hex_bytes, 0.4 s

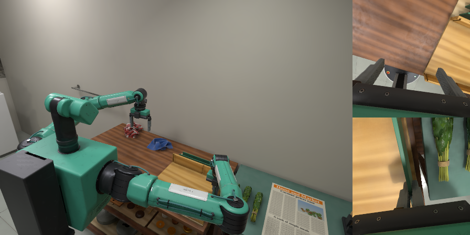R 260 836 863, 0 100 0, 86 1 -50, 5. L -194 587 1130, 0 100 0, 93 0 -36, 110. Base. Camera 912, 2 41 91, 100 -5 0

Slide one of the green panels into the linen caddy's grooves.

8037FE88C800800800FFF800800800800800800000800800800
